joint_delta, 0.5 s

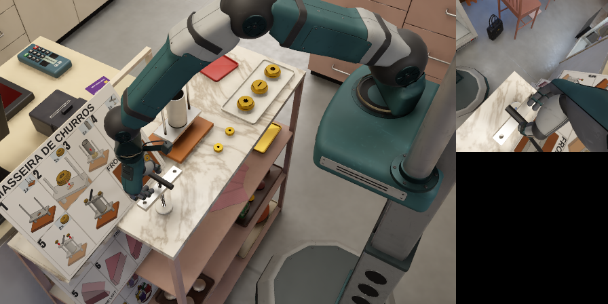R joints -40 58 82 40 -49, 478 328 167, -2 -60 -80, 2 80 -60, 37, tips 15 21 124, 21 73 125, 4 73 125. Torso joints 938. Base. Camera -27 812 1135, 32 -53 -78, -86 -51 0

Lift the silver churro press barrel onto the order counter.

R503471526493516505t500497500i500503500m500501500 B500500500
